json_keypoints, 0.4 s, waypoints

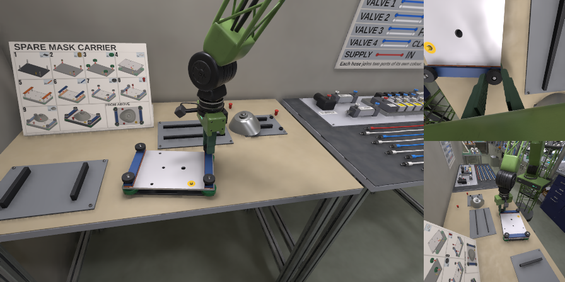R 792 196 48, 0 -1 -100, 93 -36 0, 28. Base. Camera 403 526 446, 61 -54 -58, -63 -78 6
{"arm": {"points": [792.0, 196.5, 167.6, 769.6, 204.1, 47.6, 814.0, 186.9, 47.7]}, "base": [0.0, 0.0, 0.000]}

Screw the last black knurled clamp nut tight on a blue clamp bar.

{"arm": {"points": [793.5, 196.7, 166.6, 787.1, 204.2, 46.5, 797.4, 186.3, 46.6]}, "base": [0.1, 0.0, 0.000]}
